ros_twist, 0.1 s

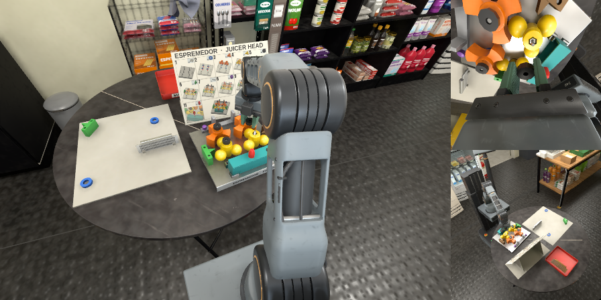R 521 -136 167, 0 0 -100, -72 -69 0, 28. Base. Head -20 49. Camera 13 140 665, 62 -23 -75, -34 -94 0

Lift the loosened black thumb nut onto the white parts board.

twist: {linear: {x: 0.024, y: 0.150, z: -0.003}, angular: {x: -0.01, y: 0.01, z: -1.17}}
gripper: {position: 0.000}
cmd_vel: {linear: {x: 0.000, y: 0.000}, angular: {z: 0.00}}
head: {pan: 0.00, tilt: 0.00}
